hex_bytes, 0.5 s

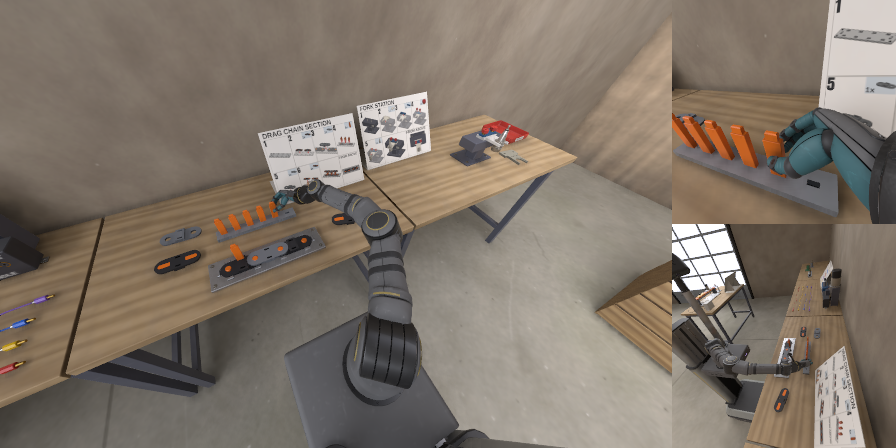R -244 622 634, -69 64 -33, -44 0 90, 16, tips 13 25 104, 18 54 105, 3 54 105. Base. Head -26 49. Camera 686, 0 75 66, 100 0 0

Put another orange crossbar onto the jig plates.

800800800800800800F437F682C8008007A28038007B1801800800800800800
